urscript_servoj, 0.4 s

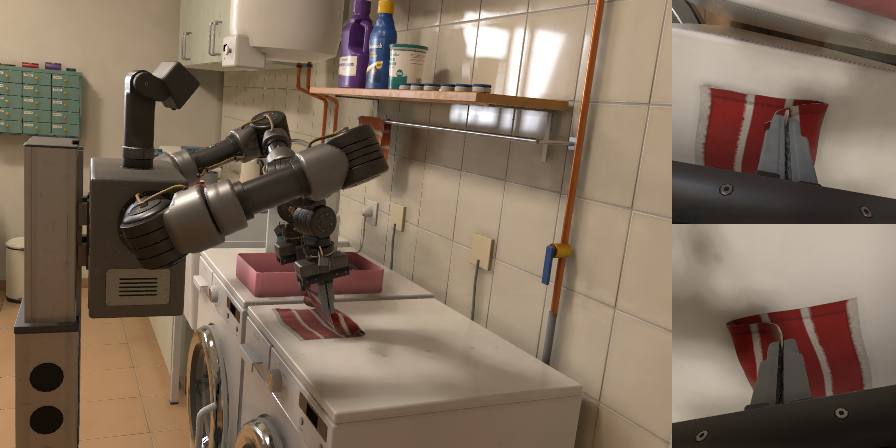R joints 117 12 -109 122 -69 2 108, 467 -89 917, 23 1 -97, -97 -1 -24, 3. L joints 116 12 -109 121 -70 3 108, 467 89 917, 23 0 -97, 97 1 23, 2. Torso joints 636. Base. Camera -46 -1429 1375, 35 92 -18, 94 -34 8
servoj([2.0340, 0.2110, -1.9073, 2.1241, -1.1997, 0.0368, 1.8764]) # right
rq_move(249) # right
servoj([2.0301, 0.2055, -1.8987, 2.1150, -1.2146, 0.0482, 1.8909]) # left
rq_move(250) # left
set_torso([0.636])
set_base([0.000, 0.000, 0.0000])

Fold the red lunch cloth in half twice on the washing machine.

servoj([2.0254, 0.1919, -1.9077, 2.1988, -1.2110, -0.0153, 1.9630]) # right
rq_move(255) # right
servoj([2.0215, 0.1834, -1.8989, 2.1913, -1.2256, -0.0089, 1.9826]) # left
rq_move(243) # left
set_base([0.000, 0.000, -0.0004])
